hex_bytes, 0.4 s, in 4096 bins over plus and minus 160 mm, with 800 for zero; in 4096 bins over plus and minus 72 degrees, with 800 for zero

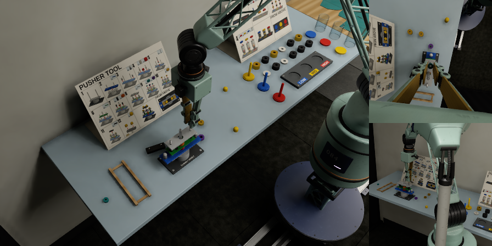R 20 1009 858, 0 100 0, 66 0 -75, 19. Base. Camera 1197, 0 77 64, 100 0 0

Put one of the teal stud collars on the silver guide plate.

80A80181D800800800FFF800800800
